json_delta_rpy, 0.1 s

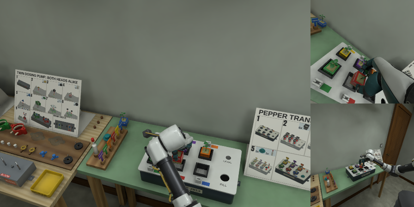R 478 -485 162, 0 0 -100, 79 -61 0, 34, tips 14 21 124, 23 70 126, 6 70 126, -10 43 56, -22 41 51. Base. Camera -189 -220 997, 75 -21 -63, -31 -95 -6

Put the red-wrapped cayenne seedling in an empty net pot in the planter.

{"arm": {"position": {"x": -0.1, "y": -0.3, "z": -0.5}, "grip": 0.20}}
